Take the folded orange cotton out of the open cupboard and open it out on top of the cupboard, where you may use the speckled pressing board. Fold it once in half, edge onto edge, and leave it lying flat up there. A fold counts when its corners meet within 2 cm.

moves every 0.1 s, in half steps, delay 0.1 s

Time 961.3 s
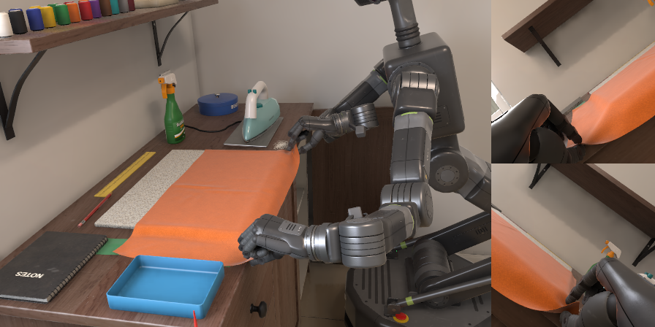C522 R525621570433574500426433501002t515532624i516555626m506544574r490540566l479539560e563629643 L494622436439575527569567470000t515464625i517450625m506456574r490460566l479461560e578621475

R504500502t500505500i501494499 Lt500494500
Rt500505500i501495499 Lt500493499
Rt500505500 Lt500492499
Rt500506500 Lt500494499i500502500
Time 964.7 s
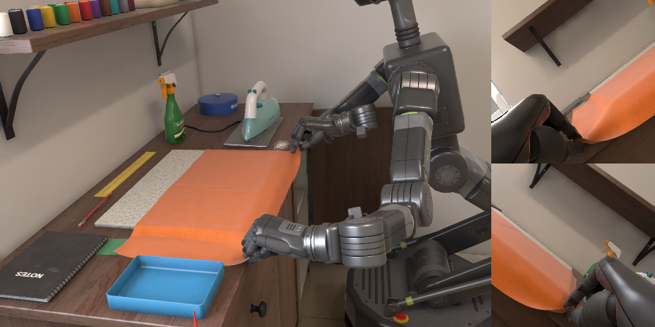C522 R526622570433574500426433501000t508540624i518546624m506545564r490543556l478542551e564630643 L494622436439575527569567470000t515460626i517448626m506455563r490457555l478458550e578621475

Rm500500499
Rt508511497
Rt508508498i501494498
Rm500500501r500500501l500500501
Ri501493497m500500502
Rt508510498i501492497
Rt508511497i502492497
Rt508513496i502491496m500500499r500500499l500500499
hold
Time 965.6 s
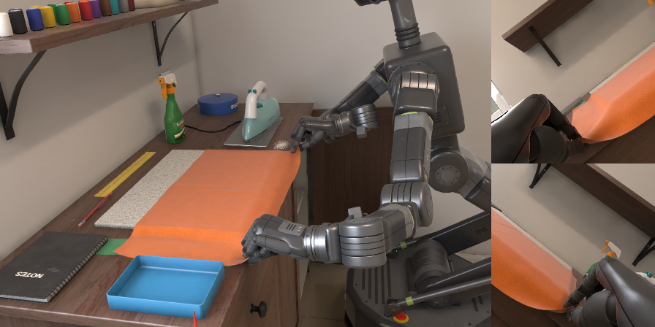C522 R526622570433574500426433501000t508540624i518546624m506545565r490543557l478542552e564630643 L494622436439575527569567470000t515460626i517448626m506455563r490457555l478458550e578621475

Ri500491496
Ri500491496m500500499
Rt507514496
hold
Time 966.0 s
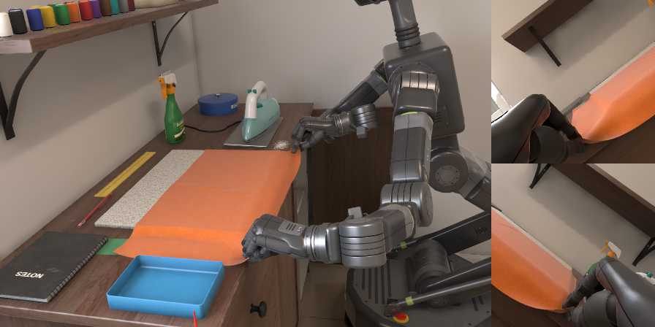C522 R526622570433574500426433501000t509540624i519544623m506545564r490543556l478542551e564630643 L494622436439575527569567470000t515460626i517448626m506455563r490457555l478458550e578621475

Ri502489495r500501499
hold
Rt508508498i501495498m500500501r500500501
Rm500500502r500499502l501499502 L501494503
R492478503501500494500t507509498m500500503r500499503 L493474505497494496500
R479450507501500485500t508510497i501493497e479470485 L479448510491486491500
R466430510500500478500t508509498i501494498e461440485 L469428513489480486500
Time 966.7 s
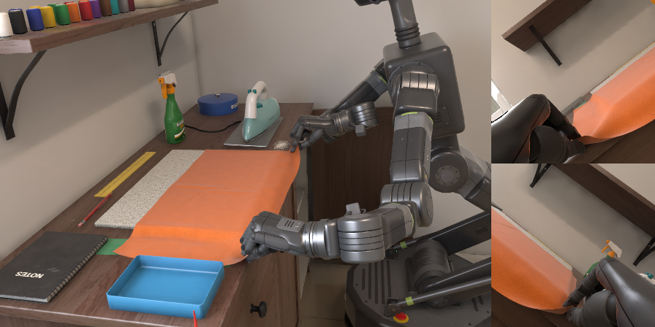C522 R525619570435576501424435501000t508540624i518545624m506544565r490542558l478541553e563629643 L493619436440576525570565471000t515460626i517448626m506455563r490457555l478458550e578621475

R461426512500500473500t508510497i501493497e449420490 L463426515488478483500
R456430512500498473500t508511497i501492496m500500499r500500499e450414497 L459430515488476483500
R454436513501498471500t508513496i501491496m500500498r500500498l500501499e454414502 L454436517487474482500
R446440514501498471500t508514496i501490496e459412506 L446438518487472482500
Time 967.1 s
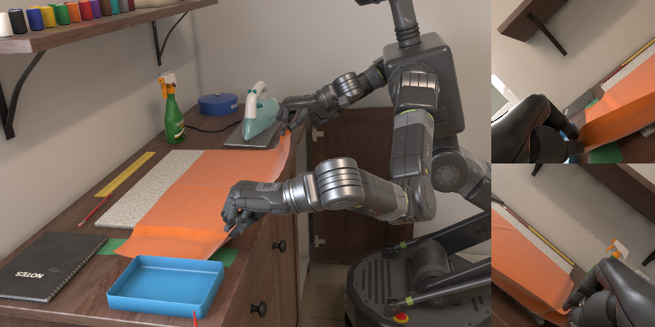C522 R517607572450586500414450500000t509540624i519544623m506545566r490542559l479541553e555616642 L485607438447584509581554478000t515460626i517448626m506455563r490457555l478458550e578617473

R442444514500500469500t507515495i500490495m500500498l500501498e466410510 L443442521485472481500
R436454517500500469500t507516495i500489495r499501499e471412514 L436452522485472481500
R433466518500500469500t509516494i502487493e478416518 L433464523487474482500
R432482520501500471500t510517494i503485493e483428521 L433482523488474483500e468430488
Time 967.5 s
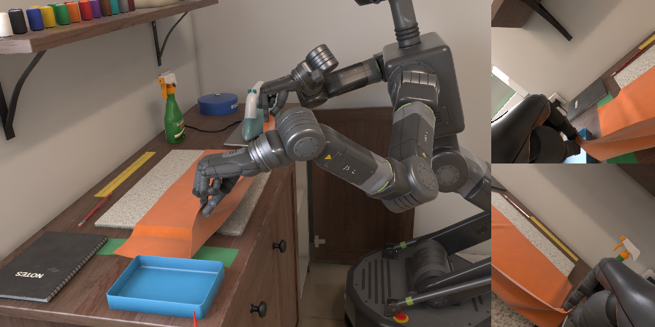C522 R505598575469595501405469500000t507541623i518545623m506545563r490543557l478542551e548599644 L473597441459591492591541489000t509458625i518451625m506455563r490457555l478458550e575605468

R436492517501498476500r500500499e489438517 L437494520489478486500e456450503
R437504515499498479500t509517494e493448514 L437506518490480488500e440470517
R433514518499500479500e496452509 L434514516490480488500e426490532
R430524519501500480500e497454505 L429524521490482488500
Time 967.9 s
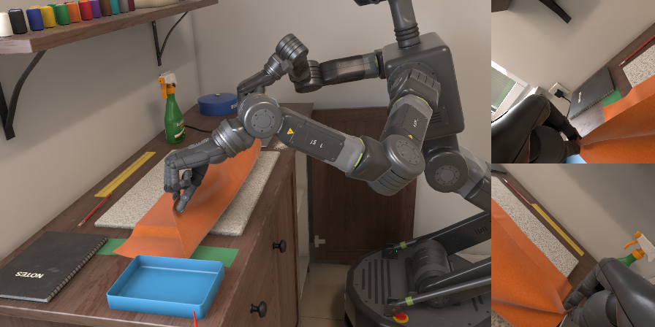C522 R493597578486599500401486499000t507542623i518544623m506545563r490543556l478542551e545586648 L461597444470593479595530501000t509458625i518451625m506455563r490457555l478458550e567594468

R430532519500500482500e498458499 L428530523490484488500
R436536517500500487500e500462496 L433532522493488492500
R447534516500500491500e500472491 L446532518494490495500
R458534513500500496500e501482489 L456534516496494496500
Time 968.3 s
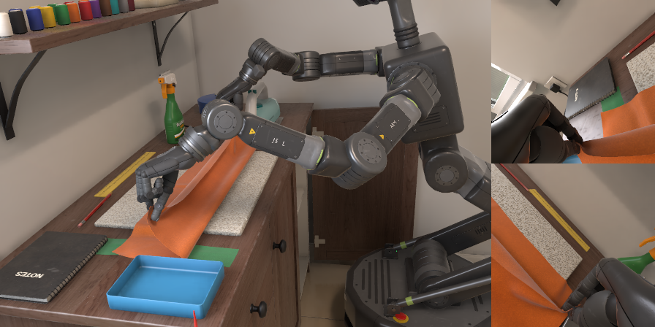C522 R481602581497600501400497499000t507542623i518544623m506545563r490543556l478542551e545577648 L449602447479594472597524509000t509458625i518451625m506455563r490457555l478458550e551594477

R466534510e501490489 L465534512
R471534508e501492489 L470534512
R473534509e501494489 L475536510
R473534509e502496487 L475534510
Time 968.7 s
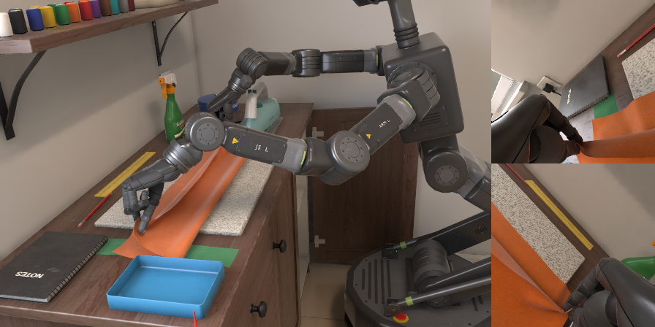C522 R473609583500600501400500499000t507542623i518544623m506545563r490543556l478542551e545574647 L441610450482594470597522511000t509458625i518451625m506455563r490457555l478458550e544595484

R475534510 L475534510
R478530509 L476530508
R488518505 L486518506
hold
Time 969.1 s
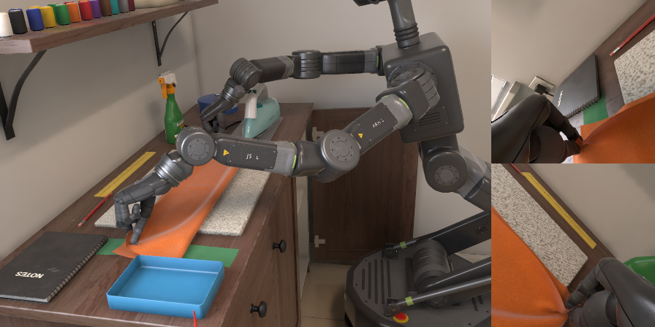C522 R467617585500600501400500499000t507542623i518544623m506545563r490543556l478542551e545575645 L435618451482594470597522511000t509458625i518451625m506455563r490457555l478458550e540595488

hold
L506496501
hold
hold
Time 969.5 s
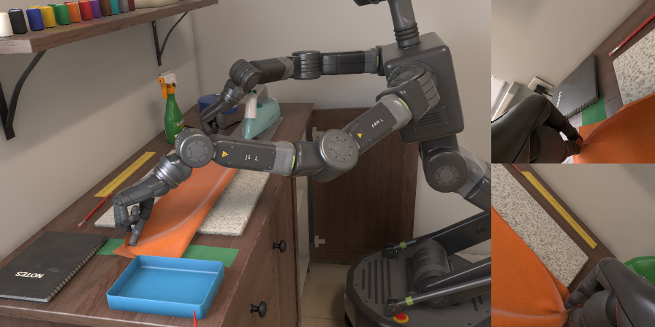C522 R467617585500600501400500499000t507542623i518544623m506545563r490543556l478542551e545575645 L434618451482594470597522511000t509458625i518451625m506455563r490457555l478458550e540595489

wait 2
L505494503
R504498502 L506494501
hold
L504496502
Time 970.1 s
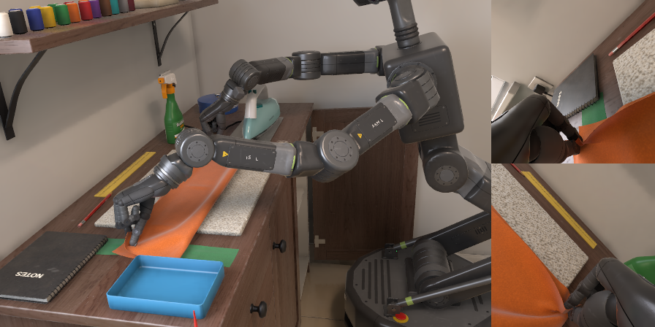C522 R467617585500600501400500499000t507542623i518544623m506545563r490543556l478542551e545575645 L435618451482594470597522511000t509458625i518451625m506455563r490457555l478458550e540596489

hold
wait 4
Rt509509497i501494497m500500501r500500501l500500501 Lt507487496i501510496m500500502r500501502l500500501
R502496501t508491501i498517503m500499506r500500504l500499503 L502496501t506507500i498488502m500501506r500503503l501501503
Rt508475502i497531503m500501508r500499506l500499505 Lt506523500i497478501m500503509r500502508l501502507
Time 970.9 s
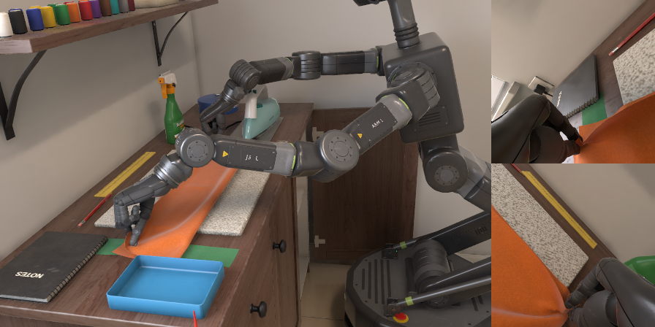C522 R467618585500600501400500499000t507541623i518544623m506545564r490543557l478542551e545575645 L435618451482594470597522511000t509458625i518451625m506455564r490458556l478458551e540596489

Rt508472502i497532503m500499509r500498508l501498507 Lt507524500i497471501m500501508r500502508l500502505
Rt504478500i499524500 Lt503524499i498479499m500500503l500501503
Rt501491499r500498503l501499503 Lt500512499i499487499m500500502l500500502
Ri500504499r500500502 Lt500505499i500495499m500499502r500500502
